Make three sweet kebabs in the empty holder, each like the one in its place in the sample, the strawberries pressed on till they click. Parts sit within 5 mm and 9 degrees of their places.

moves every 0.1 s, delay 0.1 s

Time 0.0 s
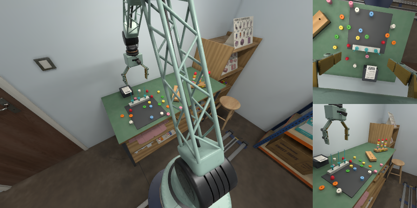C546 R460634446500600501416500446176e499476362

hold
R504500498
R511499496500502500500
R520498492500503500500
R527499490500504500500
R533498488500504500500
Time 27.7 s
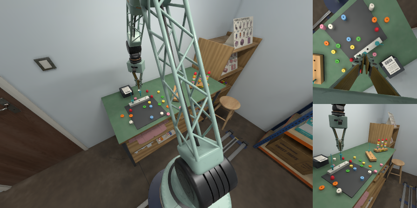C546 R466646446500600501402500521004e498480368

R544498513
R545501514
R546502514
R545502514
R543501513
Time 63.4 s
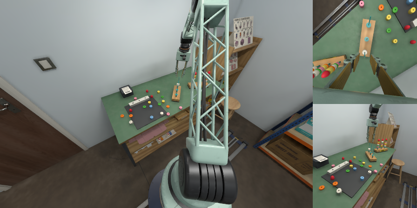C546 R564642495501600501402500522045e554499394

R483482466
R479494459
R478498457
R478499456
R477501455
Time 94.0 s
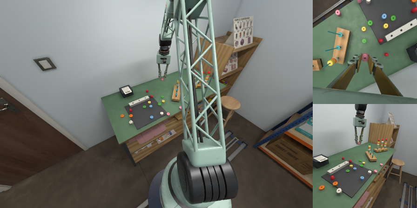C546 R521645482499600500401499510026e529491387

R543487514500507498500
R543489515500507499500
R544491515
R544493515500502499500
R542496515
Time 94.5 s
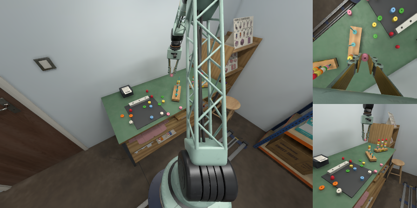C546 R544638490499600500402499521026e542492389

R541500514
R535505512
R527508509
R516512506
R507513502
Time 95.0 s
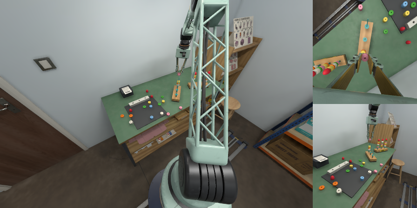C546 R563640496499600499402500521026e553498394

R501508501
R500503500
hold
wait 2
R501501500
R501502500
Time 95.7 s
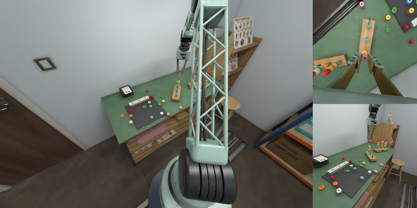C546 R564643497501600500402501521026e554500395

R501503499
R501504499
R500504500501500500500
R500503501
R500503500
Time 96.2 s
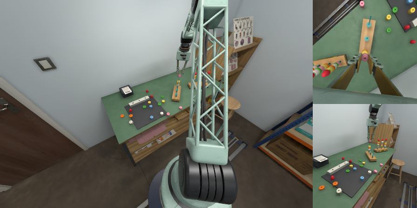C546 R564645496500600500402500521026e554500395

R500504500
R500504500
R500504499
R500505499
R500506500
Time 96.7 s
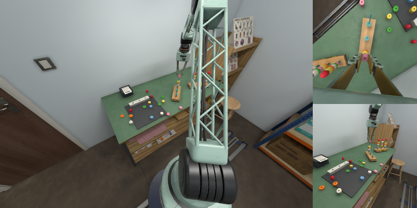C546 R564647496500600501402500521026e554501396

hold
hold
hold
hold
R500510499
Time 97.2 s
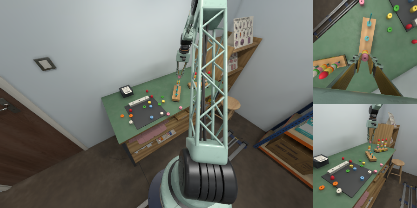C546 R564648496500600501402500521026e554501396

R500520499
R500524500
R500518500
R500509500
R500503500500500500520
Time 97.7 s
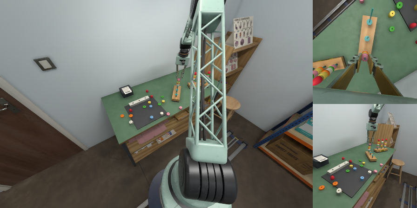C546 R564657496500600500402500521026e555505399

hold
hold
hold
hold
hold
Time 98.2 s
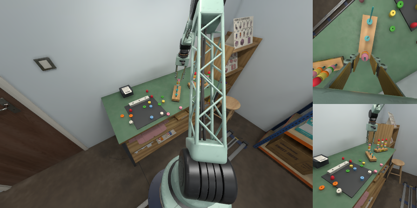C546 R564657496500600500402500521046e555506399

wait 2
R500497500
R501493500
R501488500
R500484500
R500475499
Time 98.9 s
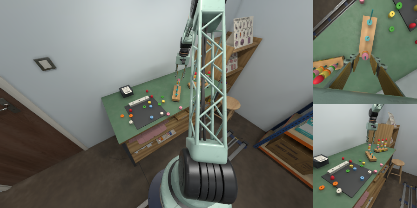C546 R565654496500600500402500521046e555504398

R499466498
R492461494
R483465488
R473479481
R466493476
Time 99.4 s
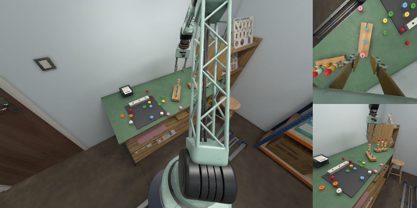C546 R560636492500600501402500521046e552494391

R462507474
R463512474
R466520477
R468527479
R471532480
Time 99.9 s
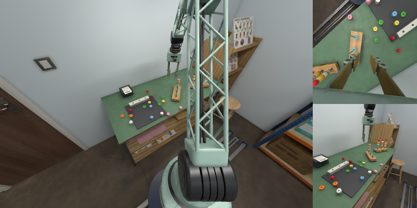C546 R540642479501600501402501522046e542487384

R474534481
R475534481
R474535481
R476537483
R480540486
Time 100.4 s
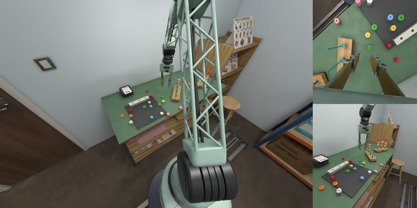C546 R526661468501600500402501521046e533490387

R486542490
R490542493
R495537496
R499531498
R500522499
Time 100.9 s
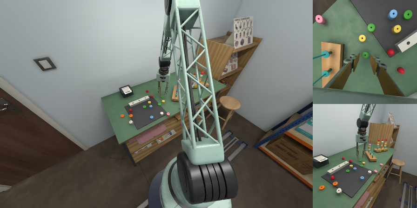C546 R520683464501600500402501521046e527501396

R500515500
R500507500
R500503500
hold
hold
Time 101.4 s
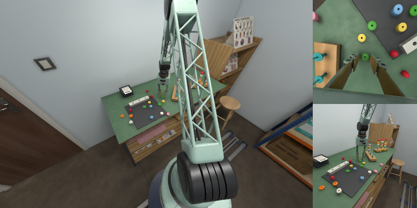C546 R520689464500600500402500521046e527506399

R499503500
R499505500
R499506501
R500505501
R500504501
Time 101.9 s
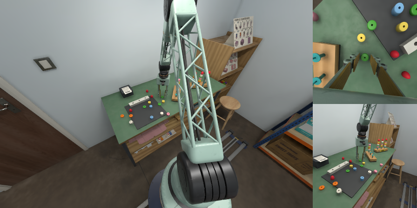C546 R520691464500600500402500521046e527507400

R500503500
hold
hold
hold
R500500500500500500490
R500500500500500500490
